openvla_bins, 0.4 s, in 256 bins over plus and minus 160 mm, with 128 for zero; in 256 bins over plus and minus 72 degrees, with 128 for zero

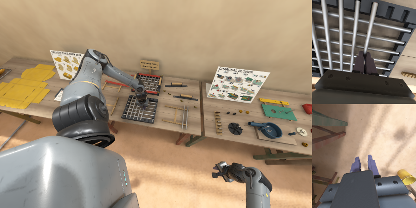R 414 451 704, 0 50 86, 37 80 -47, 24. L -112 33 950, 0 49 87, 98 15 -9, 9. Base. Head 68 60. Camera 1710, 0 -50 -87

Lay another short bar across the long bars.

128 128 128 128 128 128 65 128 131 132 128 128 128 0 128 128 128 128 128
